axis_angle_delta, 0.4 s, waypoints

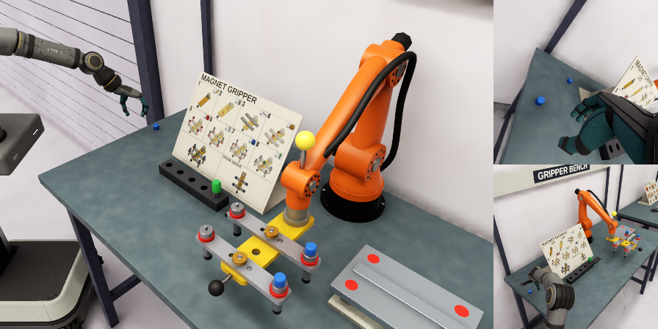R 559 90 113, -1 -1 -100, 99 14 -1, 38, tips 13 14 104, 18 64 106, 3 65 105. Base. Camera 924 -1113 782, 2 80 -60, 100 -1 1

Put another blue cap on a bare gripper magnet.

position: 4.7 7.2 -6.3; rotation: 0.09 -0.11 0.99 4.6; thumb: 0.0 0.1 0.0; middle: 0.0 0.0 0.0
base: 0.0 0.0 0.0
